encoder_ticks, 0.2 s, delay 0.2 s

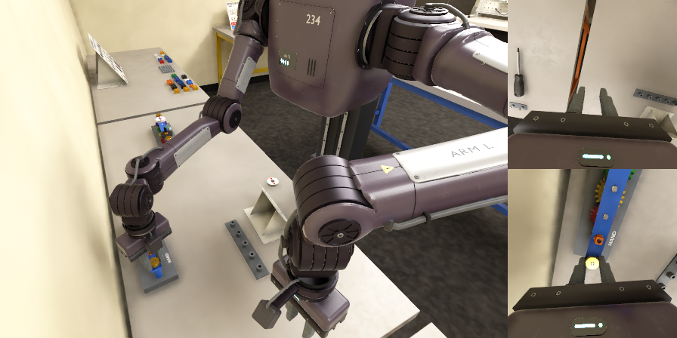R joints 32 -9 -17 53 -30 -86 126, 565 -20 84, -1 0 -100, -97 -22 1, 24. L joints 87 69 -102 106 -76 -5 126, 430 344 211, 0 0 -100, 0 -100 0, 28. Torso joints 875. Base. Camera 630 475 699, -49 -63 -60, -79 61 0
2417,1943,1855,2652,1712,1068,3479,24,3040,2835,889,3249,1184,1991,3479,28,875,0,0,2048

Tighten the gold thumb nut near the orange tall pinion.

2413,1942,1854,2657,1722,1065,3491,0,3040,2835,889,3250,1184,1990,3479,28,875,0,0,2048
